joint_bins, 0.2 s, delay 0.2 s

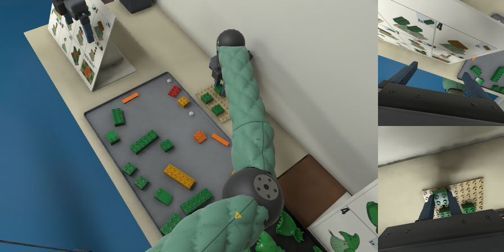R joints 75 7 -83 56 -106 85 -124, 962 76 815, 0 0 -100, -14 -99 0, 30. L joints 67 73 -63 114 85 -97 40, 671 466 996, 0 0 -100, 0 -100 0, 110. Torso joints 665. Camera 383 -284 1594, 41 35 -84, 71 -70 5

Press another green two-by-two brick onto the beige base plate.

128 127 128 126 128 127 127 48 128 128 128 128 128 128 128 255 128
